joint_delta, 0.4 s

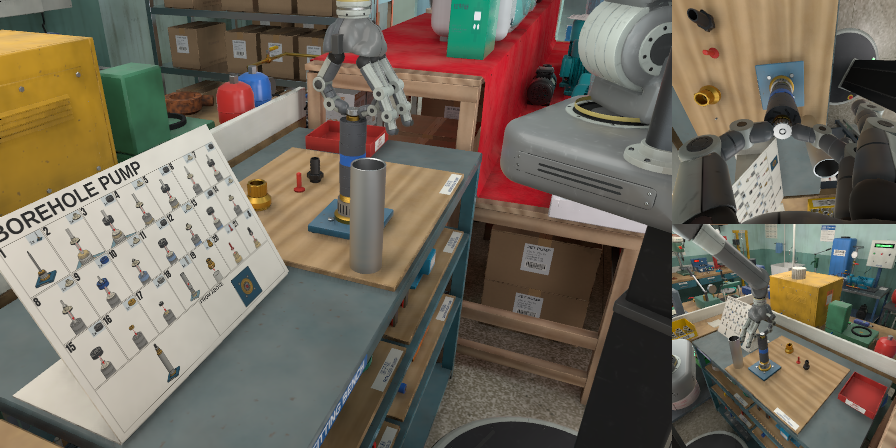R joints -55 20 -41 119 3 57 152, 479 145 250, -3 0 -100, -96 -27 3, 20, tips 0 -25 157, 30 97 176, 0 19 160, -30 95 176. Torso joints 880. Base. Camera -237 860 546, 65 -60 -47, -68 -73 0

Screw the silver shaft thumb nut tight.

R501498506500490496477509t500495500i500501500m500505500r500500500 B500500500
